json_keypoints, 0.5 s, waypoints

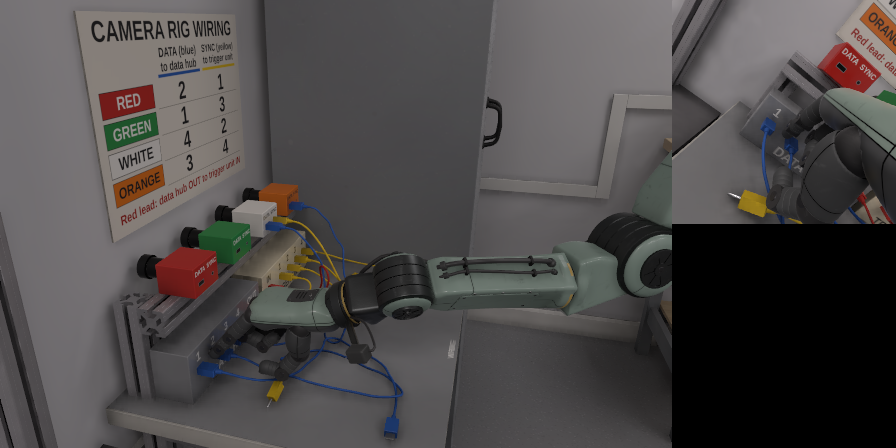R 666 491 37, 41 13 -90, 85 29 43, 24, tips 23 41 128, 27 117 151, 8 52 87, -13 48 78. Camera 197 963 512, 53 -77 -36, -83 -56 0
{"arm": {"points": [616.0, 475.7, 144.8, 646.8, 485.0, 27.1, 684.5, 497.8, 46.3], "thumb": [22.7, 41.3, 128.2], "index": [26.8, 117.1, 151.5], "middle": [8.4, 52.2, 87.4], "ring": [-13.4, 48.2, 77.9]}}

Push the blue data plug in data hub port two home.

{"arm": {"points": [615.9, 476.0, 144.8, 643.7, 484.1, 25.7, 686.5, 498.4, 47.2], "thumb": [22.0, 42.0, 128.0], "index": [25.8, 133.1, 145.5], "middle": [8.3, 52.2, 87.2], "ring": [-13.4, 48.1, 77.9]}}
